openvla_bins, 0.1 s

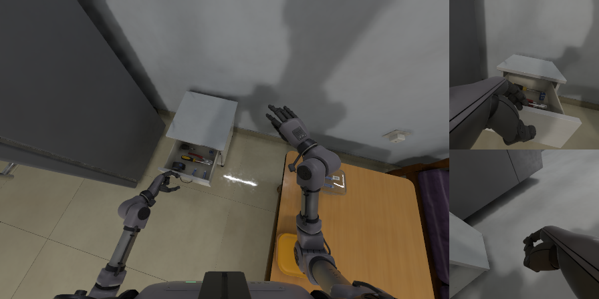R 213 -95 614, -16 -36 92, -54 -75 -39, 25, tips 28 82 92, 26 108 124, 5 135 117, -16 106 122, -40 102 103. L -239 163 754, 70 14 70, 16 93 -34, 39, tips 15 -20 125, 23 -74 126, 5 -74 125, -11 -40 66, -27 -38 60. Base. Head 0 69. Camera 927, 0 -36 -93

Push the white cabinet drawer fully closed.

128 128 128 128 128 128 59 128 128 128 128 128 128 128 128 128 128 128 128 128 128 128 128 137 143 128 129 124 104 128 128 128 128 128 128 128 128 128 128 128 128 128 128 128 128 128 128 128 128
